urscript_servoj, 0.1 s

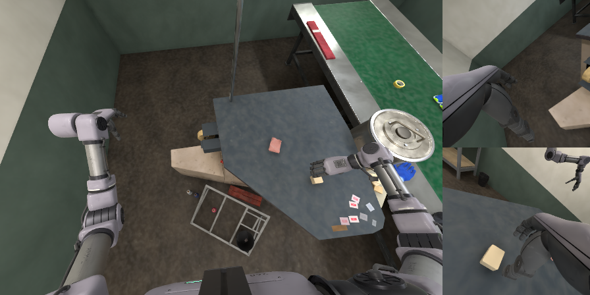R joints -6 59 82 97 -87 -104, 316 -526 1091, 0 0 -100, -5 100 0, 70, tips 15 4 125, 24 89 126, 5 89 126, -15 89 122, -37 87 110. L joints 26 26 93 26 -82 2, 592 425 1236, 0 0 -100, -100 0 0, 96, tips 15 12 123, 26 -105 124, 5 -106 125, -16 -106 122, -40 -102 103. Torso joints 746. Base. Camera 216 -5 1834, 36 -3 -93, -9 -100 0
servoj([-0.1070, 1.0344, 1.4369, 1.6862, -1.5252, -1.8084]) # right
rq_move(70) # right
set_thumb([0.015, 0.004, 0.125]) # right
set_index([0.024, 0.089, 0.126]) # right
set_middle([0.005, 0.089, 0.126]) # right
set_ring([-0.015, 0.089, 0.122]) # right
set_little([-0.037, 0.087, 0.110]) # right
servoj([0.4551, 0.4494, 1.6298, 0.4463, -1.4331, 0.0262]) # left
rq_move(0) # left
set_thumb([0.015, 0.012, 0.123]) # left
set_index([0.026, -0.105, 0.124]) # left
set_middle([0.005, -0.106, 0.125]) # left
set_ring([-0.016, -0.106, 0.122]) # left
set_little([-0.040, -0.102, 0.103]) # left
set_torso([0.746])
set_base([0.000, 0.000, 0.0000])

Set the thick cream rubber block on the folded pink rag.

servoj([-0.1176, 1.0504, 1.4128, 1.7119, -1.5349, -1.8503]) # right
set_thumb([0.015, 0.005, 0.125]) # right
set_middle([0.005, 0.088, 0.126]) # right
set_little([-0.037, 0.089, 0.109]) # right
servoj([0.4557, 0.4491, 1.6295, 0.4447, -1.4334, 0.0256]) # left
set_base([0.000, 0.000, 0.0001])
